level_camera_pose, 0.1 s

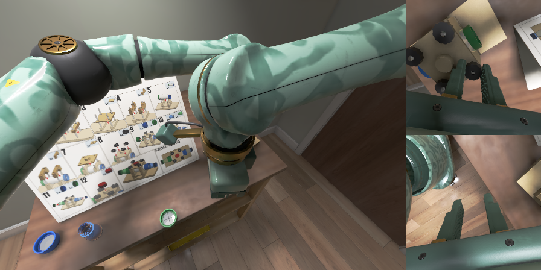R 31 295 136, 0 100 1, -6 -1 100, 31. L 67 343 353, 0 100 -1, -99 0 14, 23. Base. Head 3 48. Camera 1221, 0 74 67, 100 0 0
R508574284500600501494499600031 L517586338500600499401500514023 B500500500 E500500

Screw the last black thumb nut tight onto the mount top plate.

L516586338500600499419500558000
